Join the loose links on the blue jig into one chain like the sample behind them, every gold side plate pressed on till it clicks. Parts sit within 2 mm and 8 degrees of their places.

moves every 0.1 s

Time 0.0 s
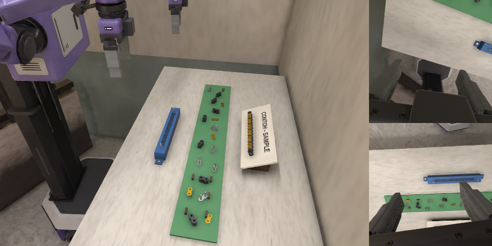C538 R456579410500600500505500600094e385537367 L490591519500600500495500400094e423511563

hold
B505500495
B517500484
B532499469
R505502498 B545498456
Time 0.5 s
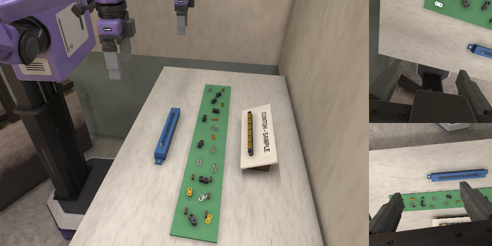C538 R457578406501600500509500600094e386537366 L497590513501600500490500400094e433511560

R506503497 L506503497 B553498449
L504502497 B556497448
B551498451
B541498460
B527499475
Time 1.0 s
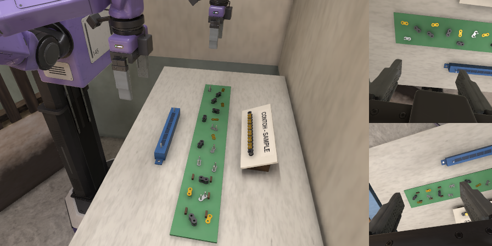C538 R469579386500600500527500596094e389538360 L527591484499600500473500404094e470511542

B512500490
R497498503 L496498504
hold
hold
hold
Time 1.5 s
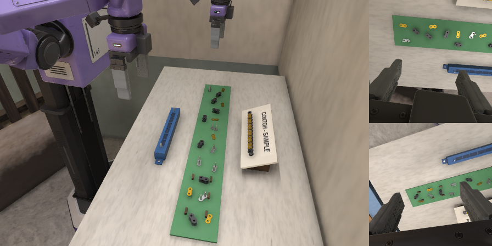C538 R468578385500600500529500596094e390537359 L528591482500600500471500404094e473511540

L502501498
hold
hold
hold
R500502501 L500502501
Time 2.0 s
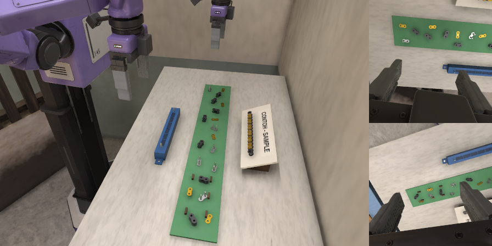C538 R469579384500600500529500596094e390537359 L528591482500600500471500404094e473511540

R501509500e500509500 L501509500e500509500
R500518499e500518500 L500518500e500518500
R500526500e500526500 L500526500e500525500
R500530500e500528499 L500530500e501526499
R500529500e500527499 L500529500e501526499
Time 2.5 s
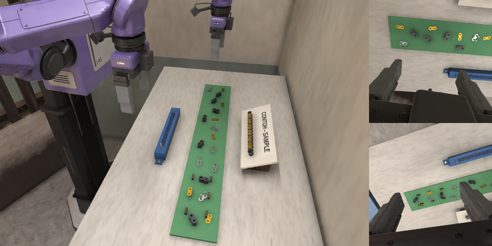C538 R469589384500600500529500596094e390546359 L529601482500600500471500404094e474519540

R500526500e500525500 L500526500e500525500
R500524500e500524500 L500524500e500525500
R499523500e500524500 L500523500e500524500
R499519500e500522501 L500519500e499523501
Re500514502 Le498516501
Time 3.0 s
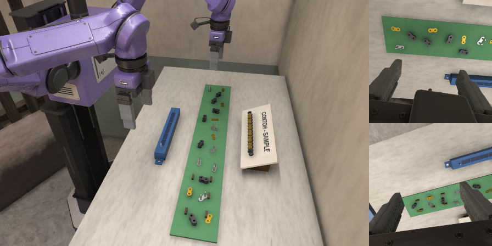C538 R469599384500600500529500596094e390557359 L529612482500600500471500404094e474531540

hold
hold
R500500501
hold
L500501500
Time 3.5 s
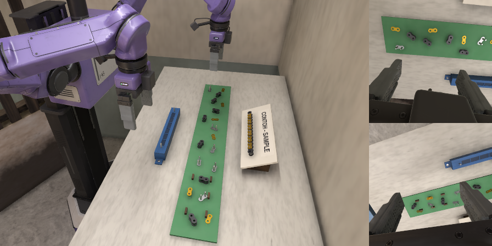C538 R469600384500600500529500596094e390558359 L529612482500600500471500404094e473532540

L500501499500500500460
L499504492500501500460
L498508482500503500460
L498514470500505500468
L498519461500506500500
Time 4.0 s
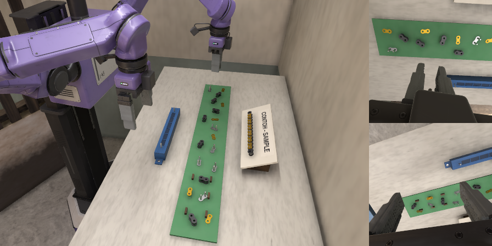C538 R469600384500600500529500596094e390558359 L528615474500600500467500406022e475534536

L497523456500507500500
L497524455500508500500
L497526456499508500500
L498528458499508499500
L498530460499508499500
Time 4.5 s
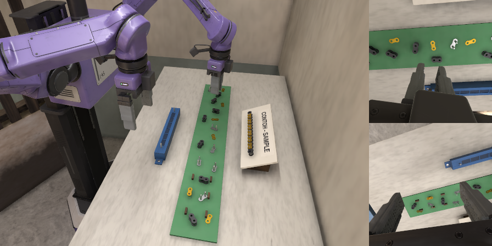C538 R469600384500600500529500596094e390558359 L527627454500600500456500410022e480543519

L498533462500508499500e511528470
L498537466500507500500
L498540471499507500500
L499538479499507499500
L499534487499507499500
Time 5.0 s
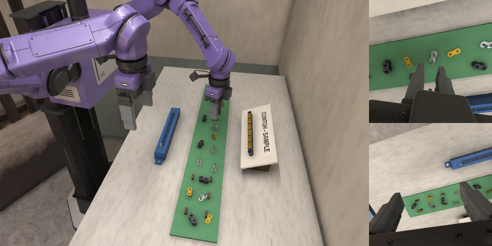C538 R469600384500600500529500596094e390558359 L526644440499600500446500416022e485556507

L500526494
L500518499
L501509501500501499500
L500504501
L500501500
